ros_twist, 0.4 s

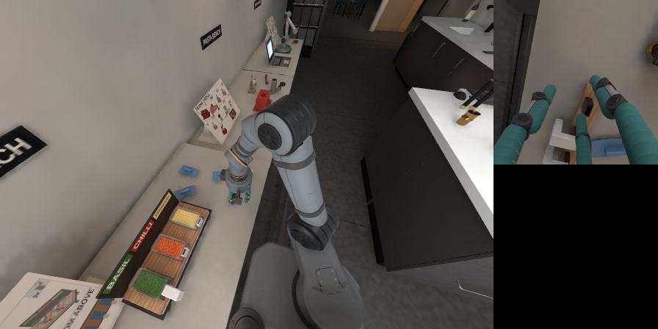R 330 323 89, 0 5 -100, -87 50 2, 58. Base. Camera 12 189 779, 59 18 -79, 28 -96 0

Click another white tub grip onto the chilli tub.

twist: {linear: {x: 0.000, y: 0.000, z: 0.000}, angular: {x: 0.00, y: 0.00, z: 0.00}}
gripper: {position: 0.058}
cmd_vel: {linear: {x: 0.271, y: 0.000}, angular: {z: 0.000}}
